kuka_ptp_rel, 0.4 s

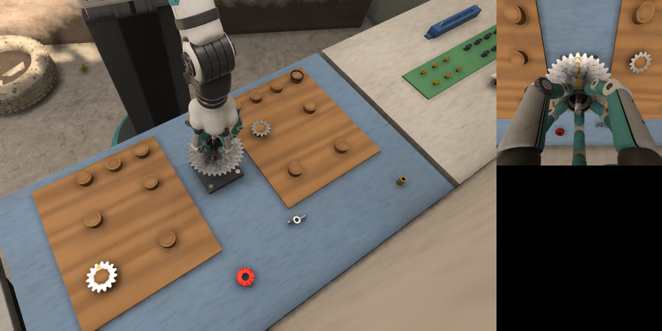R joints -13 35 110 0 35 -36, 547 111 147, 0 0 -100, 65 76 -1, 40, tips 0 -28 146, 26 -9 146, 16 22 146, -17 23 146, -26 -9 146. Torso joints 805. Base. Camera 942 21 770, -43 20 -88, 33 94 5

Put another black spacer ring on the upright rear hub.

PTP_REL {A1 0.00, A2 0.18, A3 -0.03, A4 0.00, A5 -0.14, A6 0.00}
GRIP(24.9)
